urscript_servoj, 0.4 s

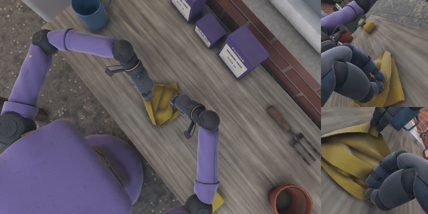R joints 98 19 -74 70 107 -71 -44, 610 -23 15, -1 6 -100, -3 100 6, 3, tips 18 34 104, 26 52 105, 7 52 105. L joints 102 41 -76 97 118 -64 -40, 538 95 61, -1 -18 -98, 4 98 -18, 0, tips 17 -33 105, 26 -46 106, 7 -46 106. Torso joints 177. Camera 472 -88 1041, 8 11 -99, 77 -64 -1
servoj([1.7148, 0.3278, -1.2900, 1.2301, 1.8635, -1.2389, -0.7712]) # right
rq_move(245) # right
set_thumb([0.018, 0.034, 0.104]) # right
set_index([0.026, 0.052, 0.105]) # right
set_middle([0.007, 0.052, 0.105]) # right
servoj([1.7765, 0.7154, -1.3253, 1.6962, 2.0583, -1.1191, -0.7016]) # left
rq_move(255) # left
set_thumb([0.017, -0.033, 0.105]) # left
set_index([0.026, -0.046, 0.106]) # left
set_middle([0.007, -0.046, 0.106]) # left
set_torso([0.177])

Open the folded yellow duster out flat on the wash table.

servoj([1.7151, 0.3390, -1.2916, 1.2340, 1.8601, -1.2497, -0.7744]) # right
rq_move(156) # right
set_thumb([0.017, 0.014, 0.106]) # right
set_index([0.026, 0.062, 0.106]) # right
set_middle([0.007, 0.065, 0.107]) # right
servoj([1.7766, 0.7149, -1.3252, 1.6954, 2.0586, -1.1197, -0.7019]) # left
set_thumb([0.017, -0.038, 0.103]) # left
set_index([0.026, -0.041, 0.104]) # left
set_middle([0.007, -0.044, 0.105]) # left
